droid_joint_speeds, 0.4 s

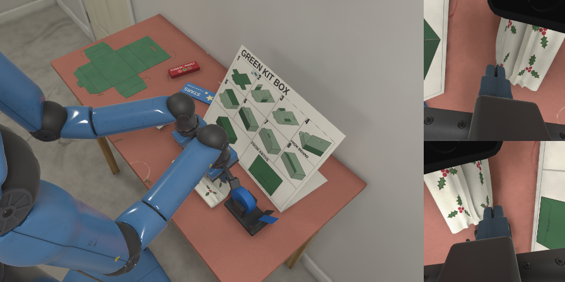R joints -17 5 90 -3 -84 -74, 492 -101 61, 19 1 -98, 98 2 19, 2. L joints -27 9 85 -5 -85 -61, 489 28 61, 19 0 -98, -98 -3 -19, 2. Torso joints 844. Camera 164 -470 919, 36 46 -81, 79 -61 0

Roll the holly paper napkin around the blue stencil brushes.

[-0.09, -0.29, 0.32, -0.11, 0.24, 0.10, 0.96, -0.14, -0.25, 0.30, -0.18, 0.16, 0.16, 0.96, 0.000]
